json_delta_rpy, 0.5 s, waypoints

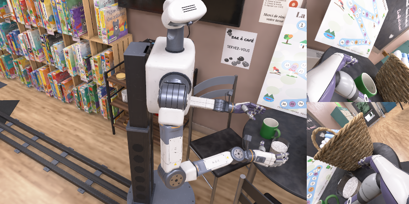R 555 -42 455, 57 80 -20, 81 -58 0, 96, tips 15 -12 123, 21 106 124, 4 106 126, -13 107 122, -28 105 102. L 522 216 462, 81 -58 -14, -58 -81 0, 96, tips 15 12 123, 21 -105 125, 4 -106 125, -12 -107 122, -28 -104 102. Base. Camera 130 -978 1358, -14 80 -59, 99 17 -1

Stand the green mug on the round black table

{"right": {"position": {"x": -8.1, "y": -9.0, "z": 15.1}, "rotation": {"roll": 0.0, "pitch": 0.0, "yaw": -3.5}, "thumb": {"thumb_x": 0.1, "thumb_y": -0.1, "thumb_z": 0.0}, "index": {"index_x": -0.1, "index_y": -0.6, "index_z": 0.1}, "middle": {"middle_x": 0.0, "middle_y": 0.2, "middle_z": 0.0}, "ring": {"ring_x": 0.1, "ring_y": 0.0, "ring_z": 0.0}, "little": {"little_x": -0.1, "little_y": -0.5, "little_z": 0.8}}, "left": {"position": {"x": -8.5, "y": 3.6, "z": 17.0}, "rotation": {"roll": 0.0, "pitch": 0.0, "yaw": 2.5}, "thumb": {"thumb_x": -0.1, "thumb_y": 0.0, "thumb_z": 0.0}, "index": {"index_x": -0.1, "index_y": -0.2, "index_z": 0.5}, "ring": {"ring_x": 0.0, "ring_y": -0.2, "ring_z": 0.0}, "little": {"little_x": 0.1, "little_y": -0.2, "little_z": 0.2}}}
